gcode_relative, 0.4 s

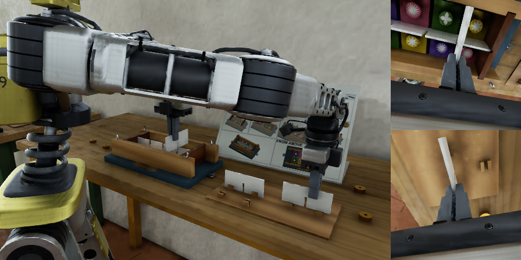R 563 -163 899, 0 0 -100, 76 65 0, 3. L 301 178 950, 1 -1 -100, 65 -76 1, 3. Base. Camera 142 -687 1233, 24 93 -29, 97 -26 0

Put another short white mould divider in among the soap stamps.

T1 G91 G1 X0.1 Y-0.3 Z19.8 A0.0 B0.0 C0.0 S0.1
T2 G91 G1 X0.0 Y0.0 Z0.0 A0.0 B0.0 C0.0 S0.0
